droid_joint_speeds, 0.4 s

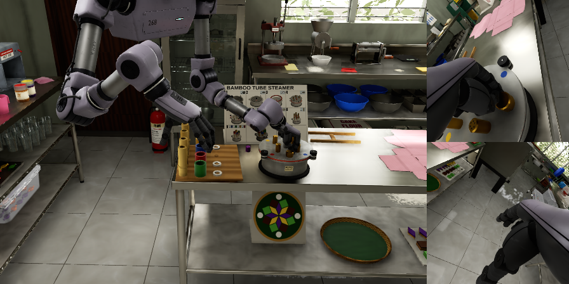R joints 12 30 122 48 -92 -12, 481 -308 413, 0 0 -100, 82 57 0, 96, tips 15 -12 123, 26 105 124, 5 106 125, -16 106 122, -40 102 103. L joints -2 -3 77 -41 -67 83, 408 347 119, -1 1 -100, -35 -94 0, 0, tips 15 -61 114, 22 -61 126, 5 -55 123, -12 -42 56, -27 -39 52. Torso joints 706. Base. Camera 1081 -888 806, -60 68 -43, 75 66 0

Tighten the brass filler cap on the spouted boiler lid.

[0.00, 0.01, 0.00, 0.01, 0.01, 0.00, 0.00, 0.000, 0.000, 0.000, 0.000, 0.000, 0.000, 0.000, 0.000, 0.000, 0.000, 0.000, 0.000, 0.000, 0.000, 0.000, -0.13, 0.07, 0.16, 0.19, 0.33, -0.56, 0.98, -0.002, 0.015, 0.005, 0.001, -0.009, 0.004, 0.000, -0.008, 0.003, 0.000, 0.002, 0.010, -0.001, 0.001, 0.008, 0.000, 0.000, 0.000, 0.000]
